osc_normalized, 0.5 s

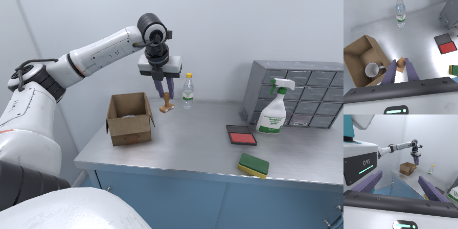R 312 -68 1228, -9 99 -14, 100 10 3, 128. L 472 532 1133, 39 29 -87, 60 -80 0, 30. Camera 126 70 1383, 54 67 -51, 78 -63 0

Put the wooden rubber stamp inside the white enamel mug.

[0.000, 0.000, 0.000, 0.000, 0.000, 0.000, -1.00, -0.440, 0.586, 0.041, 0.002, 0.003, 0.295, 0.72]
